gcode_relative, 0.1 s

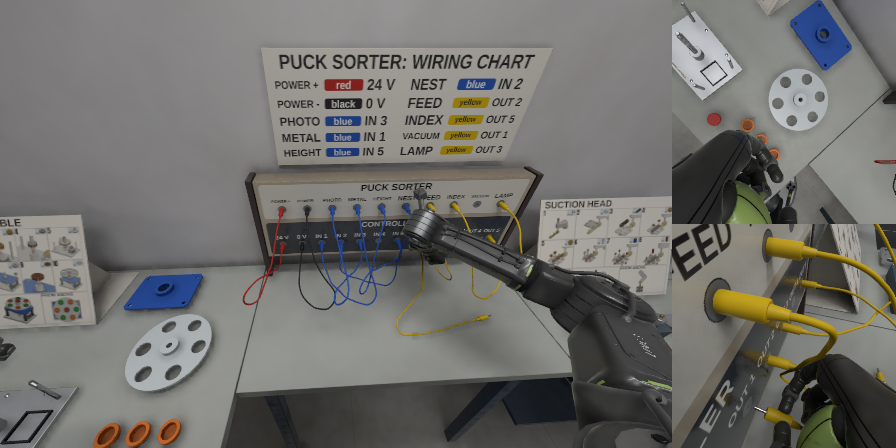R 539 -418 126, 56 4 -83, -24 -95 -21, 1, tips 18 35 106, 21 56 108, 7 46 63, -10 43 55, -23 42 51. L 349 297 328, -5 -87 -49, -37 -44 82, 14, tips 17 -26 107, 17 -67 107, 6 -44 74, -10 -40 66, -21 -39 60. Base. Head -17 36. Camera 106 -25 609, 77 -24 -59, -29 -96 0

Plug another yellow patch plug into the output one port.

T1 G91 G1 X0.8 Y0.0 Z-2.1 A0.0 B0.0 C0.0 S0.0
T2 G91 G1 X0.0 Y0.0 Z0.0 A0.0 B0.0 C0.0 S13.7
